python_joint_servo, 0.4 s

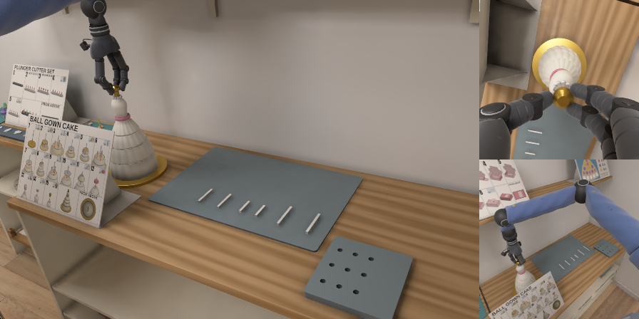R joints 103 18 -104 94 -79 11 155, 791 8 334, 1 0 -100, 98 18 1, 20, tips 0 -19 174, 15 25 178, -15 21 177. Torso joints 904. Base. Camera -149 -1113 788, 72 49 -49, 52 -85 -10
arm.servo_j([1.803, 0.317, -1.821, 1.639, -1.374, 0.191, 2.709])
arm.gripper.move(0.020)
arm.move_thumb(0.000, -0.019, 0.174)
arm.move_index(0.015, 0.025, 0.178)
arm.move_middle(-0.015, 0.021, 0.177)
torso.move(0.904)
base.move(0.000, 0.000, 0.000)

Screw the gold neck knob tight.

arm.servo_j([1.803, 0.313, -1.821, 1.635, -1.374, 0.196, 2.700])
arm.gripper.move(0.036)
arm.move_thumb(0.000, -0.030, 0.175)
arm.move_index(0.015, 0.033, 0.178)
arm.move_middle(-0.015, 0.031, 0.178)
